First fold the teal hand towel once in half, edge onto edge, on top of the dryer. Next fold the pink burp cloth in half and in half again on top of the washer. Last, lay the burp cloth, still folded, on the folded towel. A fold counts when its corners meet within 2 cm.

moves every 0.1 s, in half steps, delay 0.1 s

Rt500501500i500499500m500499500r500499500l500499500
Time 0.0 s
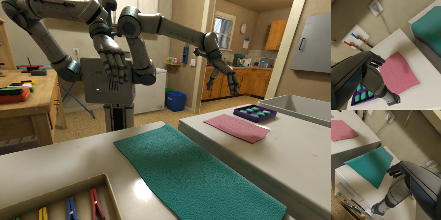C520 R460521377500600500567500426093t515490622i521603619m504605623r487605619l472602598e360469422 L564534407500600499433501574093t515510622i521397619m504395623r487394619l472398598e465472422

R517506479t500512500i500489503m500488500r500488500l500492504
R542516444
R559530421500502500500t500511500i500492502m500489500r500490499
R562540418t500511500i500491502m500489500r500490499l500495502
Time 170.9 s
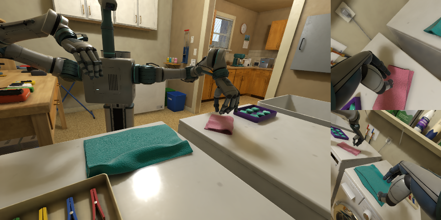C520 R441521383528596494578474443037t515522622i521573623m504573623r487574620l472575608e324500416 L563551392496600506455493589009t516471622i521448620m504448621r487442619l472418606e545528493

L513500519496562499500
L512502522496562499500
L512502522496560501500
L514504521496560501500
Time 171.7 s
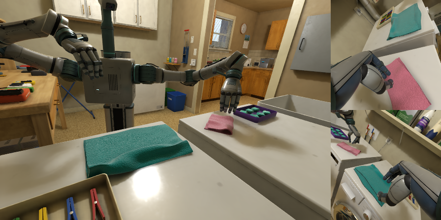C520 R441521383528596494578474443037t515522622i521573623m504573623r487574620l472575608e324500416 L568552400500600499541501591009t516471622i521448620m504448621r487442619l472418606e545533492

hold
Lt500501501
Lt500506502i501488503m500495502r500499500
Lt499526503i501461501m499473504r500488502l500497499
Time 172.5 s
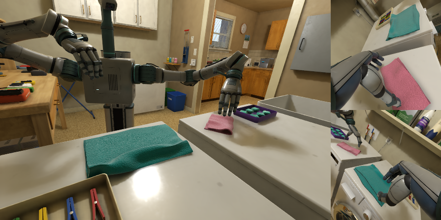C520 R441521383528596494578474443037t515522622i521573623m504573623r487574620l472575608e324500416 L568552400499600500541501591093t514523617i522381609m503386616r485396616l469397598e545533492

Lt501508492i500494494
hold
Lt501502497l500498497
L500502500t500493504i500508507m500509508r500508508l503507509
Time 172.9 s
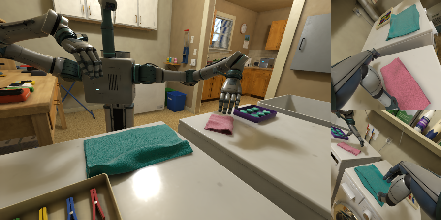C520 R441521383528596494578474443037t515522622i521573623m504573623r487574620l472575608e324500416 L568552400499600500541501591093t515536606i521370599m504368603r487368600l468377578e545533492

L500508500t500490509i500512511m500512511r500512510l503510511
L500514498t500488509m500512510r500512510l503510511
L499514496501498498500t500489507i500511509m500512509r500513509l501510509
L499514496t500489505i500512508m500513508r500511508l500508507
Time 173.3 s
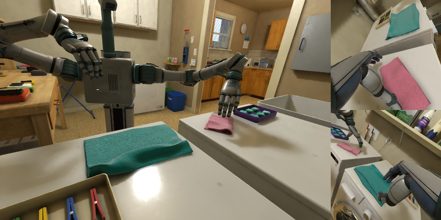C520 R441521383528596494578474443037t515522622i521573623m504573623r487574620l472575608e324500416 L568553400499600500541501591093t515528613i521380608m504378612r487379609l471386588e545534492

L499516496t500491504i500507504m500505503r500505504l500503503
L497514497500498500500i500506504m500505503r500505503l500504503
L497514497t500497501i500503502
L499516496t500501500i500501500m500501500
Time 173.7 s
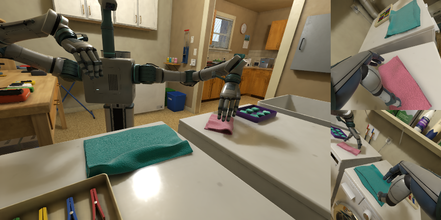C520 R441521383528596494578474443037t515522622i521573623m504573623r487574620l472575608e324500416 L567557399500600501540499592093t515515619i521391616m504389619r487389616l471393595e545534493

L500516498t500493502i500508503m500506502
L500514500t500502499i500501500m500501501
L500514500t500495501i500503501m500501501
L500514500t500502500i500497499m500498500
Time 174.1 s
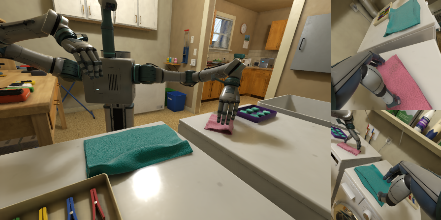C520 R441521383528596494578474443037t515522622i521573623m504573623r487574620l472575608e324500416 L567560399500600501540499592093t515513620i521395618m504393621r487391617l471395596e545534493

L500516500
L500516500
L500514500
L500512502
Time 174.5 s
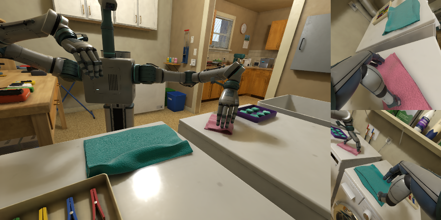C520 R441521383528596494578474443037t515522622i521573623m504573623r487574620l472575608e324500416 L567564399501600501540499592093t515514621i521393617m504391621r487391617l471395596e544535494

hold
L500502500
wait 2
L500502500
L500508498
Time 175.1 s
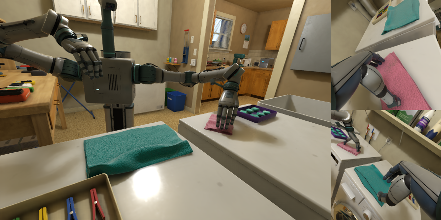C520 R441521383528596494578474443037t515522622i521573623m504573623r487574620l472575608e324500416 L567565399501600501540499592093t515514620i521393617m504391621r487391617l471395596e544535494

L500512498500498500500
L500510498
L500508500
Lt501499500
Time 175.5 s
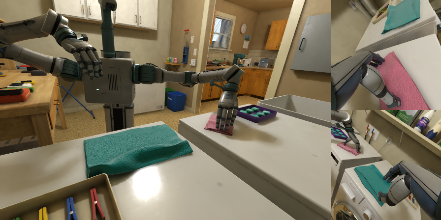C520 R441521384528596494578474443037t515522622i521573623m504573623r487574620l472575608e324500416 L567566399501600500539500592093t514514620i521393617m504391621r488391617l471395596e544535495

Lm499500500
Lt501499499
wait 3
Lt501493502i500508503m500508502r500508502l501506504
Lt500490503i500511504m500511502r500512502l501509505
Li500510504m500511502r500510502l500508505
L502506500t500492502i500507503r500514501l500506503
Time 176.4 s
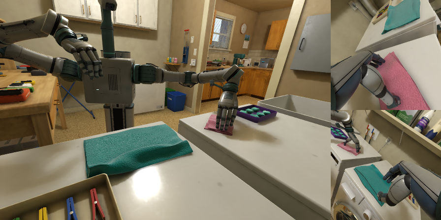C520 R440521383528596494578474443037t515522622i521573623m504573623r487574620l472575608e324500416 L567566399500600500539500592093t515511620i521398619m504394621r488397619l472400599e544535495

Lt500493501i500505501m500515501r500513500
Lt500493501i500510502m500515501r500511500l500507503
Lt500487501i500510502m500514501r500504500
Lt500488500i500511501m500512500r500504500l500507503
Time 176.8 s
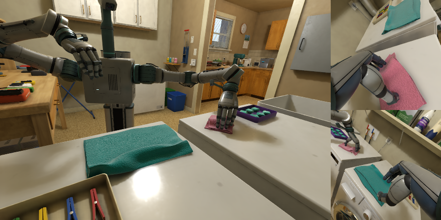C520 R440521383528596494578474443037t515522622i521573623m504573623r487574620l472575608e324500416 L567566398501600500539500592084t515504622i521406622m504406623r488412619l472407602e544535495

L502508501t501488500m500505500l501503501
L502508501t501489500m500505500r500503500l501504501
Lt501491500i500505500r500505500l500506502
L502506501t502475497i500515500m500510499r500506500l500507502
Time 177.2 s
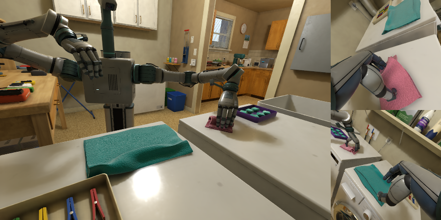C520 R441521383528596494578474443037t515522622i521573623m504573623r487574620l472575608e324500416 L567565398501600500539500592065t515494622i521416623m504413623r488416619l472413605e544535494

Lt503461491i499524498m500515498r500506500l500506501
Lt503464490i499523497m500515498r500505500l500505501
Lt502482494i500515497m500510499r500507500l500507501
L500506500t500501501i500507499m500505500r500507500l500507501
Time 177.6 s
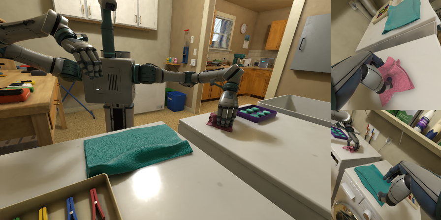C520 R441521383528596494578474443037t515522622i521573623m504573623r487574620l472575608e324500416 L567566398500600500539500592019t517463617i520432622m504426621r488423620l472421607e544535494

Lt499509503i501502500m500501501r500507500l500506501
Lt498507503i500504500m500503501r500509500l500509500
Lt498507502i501503500m500503501r500508500l500508500
Lt498506502i500502500r500507500l501507500
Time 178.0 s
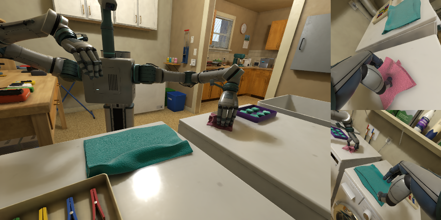C520 R441521383528596494578474443037t515522622i521573623m504573623r487574620l472575608e324500416 L567566398500600500539500592020t517467619i520435622m504431622r488431620l472429608e544535494

L502508501r500505500l501504500
Lt499504501
Lt499503501
Lt499503501i501500500l500501500
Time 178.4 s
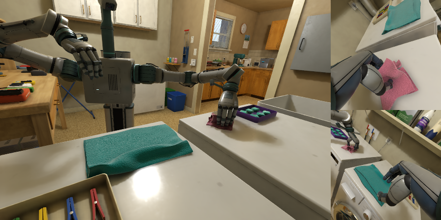C520 R440521383528596494578474443037t515522622i521573623m504573623r487574620l472575608e324500416 L567565398501600500539500592023t516472620i520436622m504433622r488438620l473437608e544535494

L503506503t499503501
hold
L502508501t500503501
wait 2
Lt500503501i500500501
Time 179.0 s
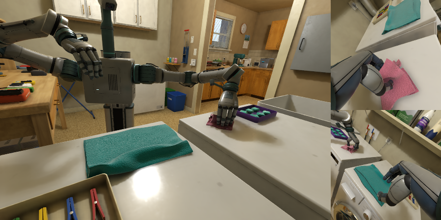C520 R440521383528596494578474443037t515522622i521573623m504573623r487574620l472575608e324500416 L567565398501600500539500592025t515474621i521436622m504433622r488439620l473437608e544535494

hold
Lr500501500
Lt500501501m500502501r500502500l500501500
hold
Li500501500l500502500
Lt500500501m500502500r500502500l500502500
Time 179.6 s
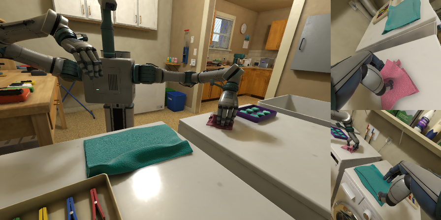C520 R440521383528596494578474443037t515522622i521573623m504573623r487574620l472575608e324500416 L567565398501600500539500592024t515474622i521436623m504434623r488440620l472439608e544535494

L502508501t500492498i500506499m500505499
L502506501t502478493i499513497m500509497
Lt504465484i499521493m500513495r500502499l500501500
Lt505464481i499522492m501513495r500503499l500503500
Lt505466481m501511496r500504499
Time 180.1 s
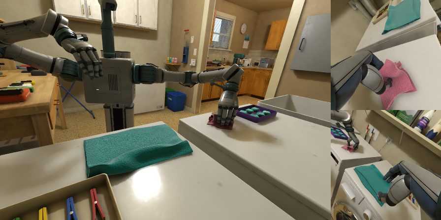C520 R441521383528596494578474443037t515522622i521573623m504573623r487574620l472575608e324500416 L567565398501600500539500592011t516467620i520442622m504440621r488441620l472440608e544535494

Lt505466481i499521491m501511496r500504500l500504500
Lt504464481i497522491m500513496r500506500l500505499
Lt504464480i497523490r500506500
Lm500513495
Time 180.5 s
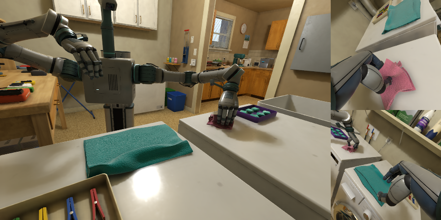C520 R441521383528596494578474443037t515522622i521573623m504573623r487574620l472575608e324500416 L567565398501600500539500592008t516465620i522443622m505442622r487444620l472445607e544535494

Lt505463479i497524489m501514494r500505499l500502500
L500500500500500500500r500505499
L500492500499500502500
L500484502495500505500t504463479m499514494l500501500
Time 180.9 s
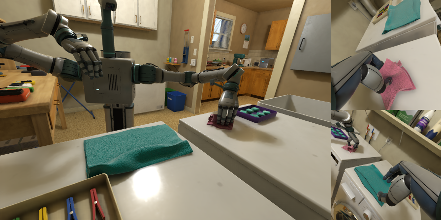C520 R441521383528596494578474443037t515522622i521573623m504573623r487574620l472575608e324500416 L567565398501600500539500592007t517465620i522442622m506443623r487447621l472448607e544535494

L500474502491502506500
L500466502489502505500
L500462498485500508500i498526489
L499464494484498508500
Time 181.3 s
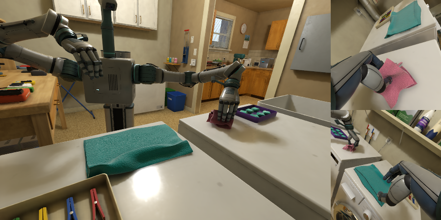C520 R441521383528596494578474443037t515522622i521573623m504573623r487574620l472575608e324500416 L567560399497600494540506591007t517464620i522442622m504443623r486448621l472449606e544536495

L498466490480500509500
L495470489480500509500t505463479m501515493
L496484493487500507500r501504498
hold
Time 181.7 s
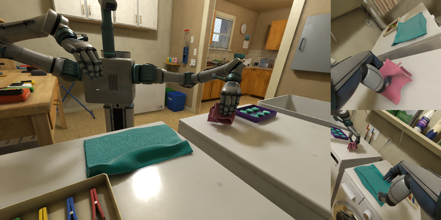C520 R441521383528596494578474443037t515522622i521573623m504573623r487574620l472575608e324500416 L567553397492598482539520590007t516464620i520442622m504443624r486447621l472449606e543538496

hold
hold
hold
hold
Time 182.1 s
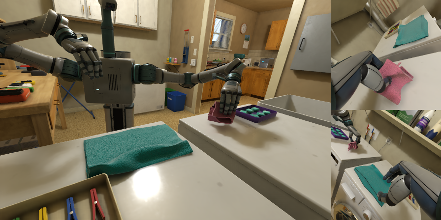C520 R441521383528596494578474443037t515522622i521573623m504573623r487574620l472575608e324500416 L566552396490597479539524589007t516464620i520442622m502443624r486448621l472449606e543538496

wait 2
L483490490492512502500
L464482480487526505500
L452484475485532508500
L450490471486532510500
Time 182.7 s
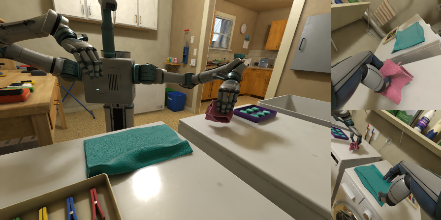C520 R441521383528596494578474443037t515522622i521573623m504573623r487574620l472575608e324500416 L561549393485595474549530582006t516463620i520442622m502443624r486448620l472449606e544538494

L448494472488530509500l500501500
L443498471488530509500
L441504471486530512500
L441508469489530513500
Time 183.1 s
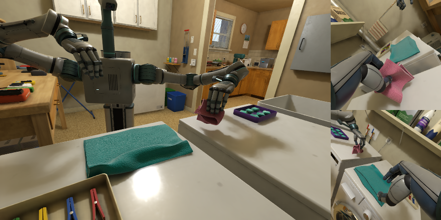C520 R441521383528596494578474443037t515522622i521573623m504573623r487574620l472575608e324500416 L549548386472591470564541566006t518463620i520442622m502443624r487449620l472450606e546538488

L441510469491528513500
L443512471493524512500
L450518473496516507500
L457526478497512505500
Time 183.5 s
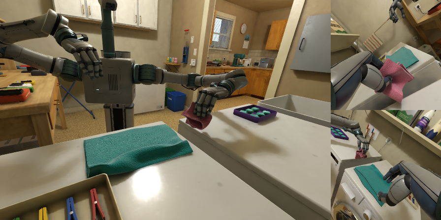C520 R441521383528596494578474443037t515522622i521573623m504573623r487574620l472575608e324500416 L537550380460587471571549551005t519462620i520441622m502443624r487449620l472450606e548537482

L469532485
L482536492499504502500
L493536498
L500532500
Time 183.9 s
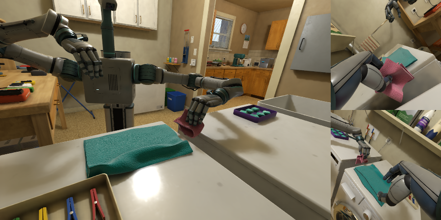C520 R441521383528596494578474443037t515522622i521573623m504573623r487574620l472575608e324500416 L530558376456586473573551545005t519462620i520441622m502443624r487449620l472450606e549536479

L510522506
L517514510500500498500
L522506515501500498500
L527502516501500498500
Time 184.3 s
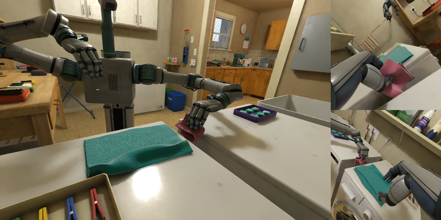C520 R441521383528596494578474443037t515522622i521573623m504573623r487574620l472575608e324500416 L532562378457586473573551545005t519462620i520441622m502443624r487449620l472450606e549537479

L529500517501500498500
L531500517503500495500
L533500518503500495500
L533500518503500497500
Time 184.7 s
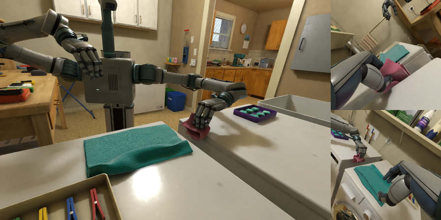C520 R441521383528596494578474443037t515522622i521573623m504573623r487574620l472575608e324500416 L539562382460588474575548546005t519462620i520441622m502444624r487449620l472450606e549537481

L534500520503500497500
L534502520503500495500
L534504520502500493500
L533504518505500495500
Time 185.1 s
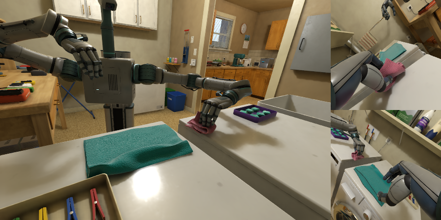C520 R441521383528596494578474443037t515522622i521573623m504573623r487574620l472575608e324500416 L546562386462589475576545547006t519463620i520441622m502444624r487449620l472450606e548537482

L533504518505500495500
L531504517504502493500
L519504512
hold
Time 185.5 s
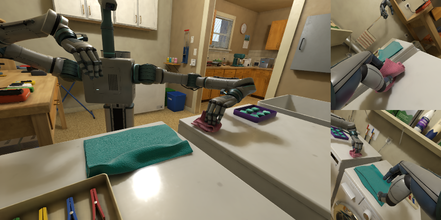C520 R441521383528596494578474443037t515522622i521573623m504573623r487574620l472575608e324500416 L552562390465591477577542548006t519463621i520441622m502444623r487449620l472450606e548537482

hold
hold
L502504500503500495500
L502504500505500488500
L502504500508500484500
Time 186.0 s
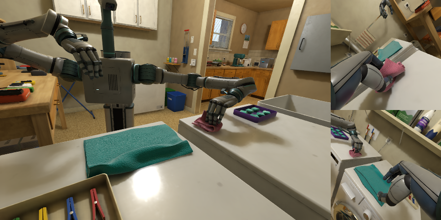C520 R441521383528596494578474443037t515522622i521573623m504573623r487574620l472575608e324500416 L553562391466592479578540548006t519463621i520441622m502444623r487449620l472450606e548537482

L502504501510500481500
L502506501510500481500r501503500
L502506501510500481500
L502506501509500479500t502463477
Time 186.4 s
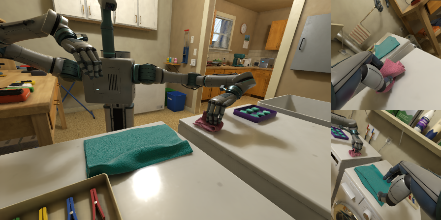C520 R441521383528596494578474443037t515522622i521573623m504573623r487574620l472575608e324500416 L554562391476596483582529550006t519464621i520442622m502445623r487450620l472450606e548536482

L502506501509500479500t502462477i499527488r500502499
L502506501508498484500m503513494
hold
Lt502461477m502514494
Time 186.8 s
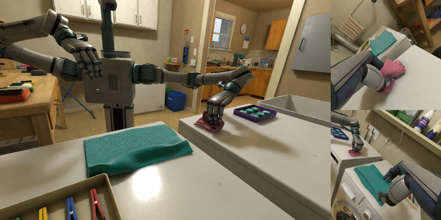C520 R440521383528596494578474443037t515522622i521573623m504573623r487574620l472575608e324500416 L554562392490599490584513552006t520465621i521443622m503445623r487451620l472450606e549535482

L502506500
hold
Lt501460476
Li497527488
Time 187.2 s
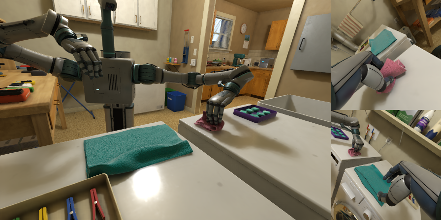C520 R440521383528596494578474443037t515522622i521573623m504573623r487574620l472575608e324500416 L554562392491599490584513553006t521465622i522443622m503446623r487451620l472450606e549535481

Lt492498498
Lt487527501
Lt487526501
Lt490517499
Lt495511498
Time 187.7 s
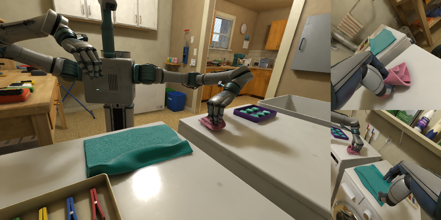C520 R441521383528596494578474443037t515522622i521573623m504573623r487574620l472575608e324500416 L555563392492599491584512553016t512490624i520463614m505456619r487452619l472450606e549535481

Lt497510498
Lt497513498m500501499
Lt497513497
hold
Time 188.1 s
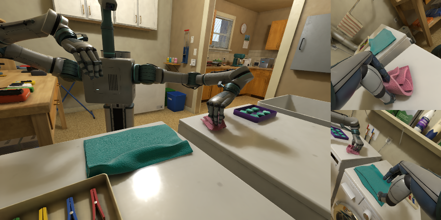C520 R441521383528596494578474443037t515522622i521573623m504573623r487574620l472575608e324500416 L555563392492599491584512553026t506504621i519467611m505459617r487453619l472450606e549535481

hold
Lt500501500
hold
hold
L502492500504502499500
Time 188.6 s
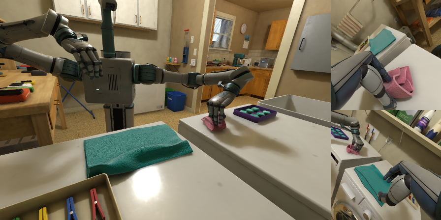C520 R441521383528596494578474443037t515522622i521573623m504573623r487574620l472575608e324500416 L555563392492599491584512553035t504513619i519468611m505460616r487453619l472450606e549535481

L502486500508502498500
L504480501508500498500
L505478503505500497500
L508474506505496495500
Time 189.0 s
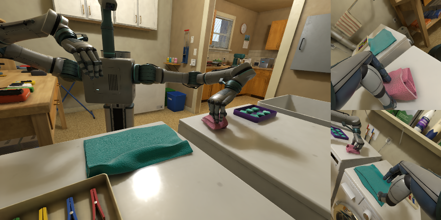C520 R441521383528596494578474443037t515522622i521573623m504573623r487574620l472575608e324500416 L555559392493600495585509553035t504513620i519468611m505460616r487453619l472450606e549534479

L510472508504492493500
L514470507503488495500
L519466503503484497500
L515478500501488498500
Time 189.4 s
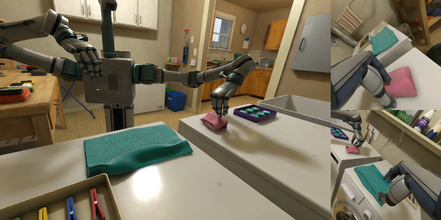C520 R441521383528596494578474443037t515522622i521573623m504573623r487574620l472575608e324500416 L558553394497600498581504559034t504513620i519468611m505460616r487453619l472450606e549533479

L504492499
hold
hold
L510484500500486500500
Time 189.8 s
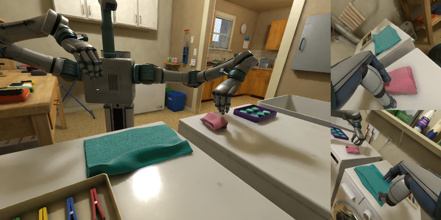C520 R441521383528596494578474443037t515522622i521573623m504573623r487574620l472575608e324500416 L559551394498600498579503562034t504513620i519468610m505460616r487453619l472450606e549533479

L521470501500474500500
L522472499498468500500
L518484498498470500500
L512492497500482500500
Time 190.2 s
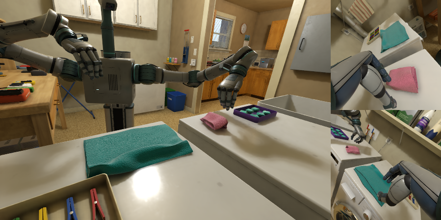C520 R441521383528596494578474443037t515522622i521573623m504573623r487574620l472575608e324500416 L563546394497600497566504575034t504513620i519468610m505460616r487453619l472450606e549533480

hold
hold
hold
Lt500499500i501494503m499489505r501493501l499494501
Lt501494502i501488507m500493501l498490502
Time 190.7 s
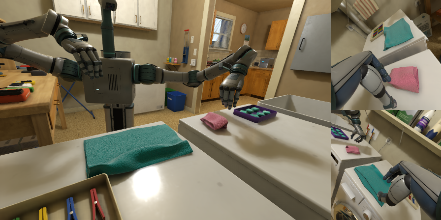C520 R441521383528596494578474443037t515522622i521573623m504573623r487574620l472575608e324500416 L564546393497600497562504578034t504513620i519469610m505460616r487453619l472450606e549533480

Lt503485502i500493503m500492501r502493501l498490502
Lt502485504i500485507m500489503r501483504l499489501
Lt503479504i500484506m500484507r501483504l500489500
Lt503480502i501484506m500484506r500483503l501489500
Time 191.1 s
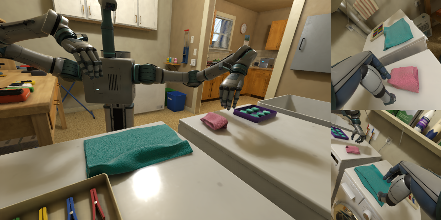C520 R441521383528596494578474443037t515522622i521573623m504573623r487574620l472575608e324500416 L564546393497600497562504578033t506501622i519458616m505449619r489442621l470439608e549533480

Lt503480500i501486504m500483505r500482501l502489499
Lt503482497i500487503m500485503r499482500l502489498
Li500488502m500485502r499482499l503489498
Li500488501m500487500r499486498l503489497
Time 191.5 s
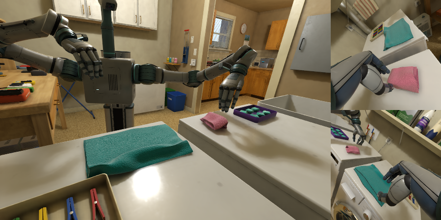C520 R441521383528596494578474443037t515522622i521573623m504573623r487574620l472575608e324500416 L564546393497600497562504578030t509481624i520440622m505431626r489421625l472426608e549533480

Li500488500m500488499r499490498l502490497
Li500488500m500488499r500493498l500490497
L496500501500502500500i500488500m500487499r500493498l499490497
L482502500501512498500i501488499m500487498r500493497l498491496
